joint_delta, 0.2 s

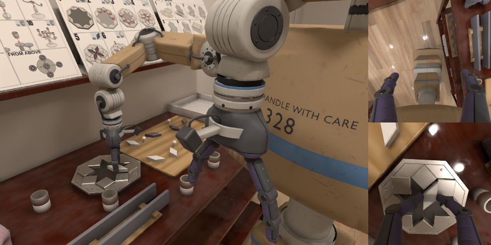R joints 3 94 -23 110 -68 -4 48, 236 -536 812, 0 0 -100, 50 87 0, 24, tips 0 -20 146, 0 21 146. L joints 124 -14 -89 87 -84 32 -76, 284 -32 1032, 0 0 -100, 0 -100 0, 126, tips 0 75 146, 0 -74 147. Torso joints 472. Base. Camera 513 140 1276, -59 -70 -40, -77 64 1

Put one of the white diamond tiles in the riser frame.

R498507492504512502502485t500506498i500491497 B500500500
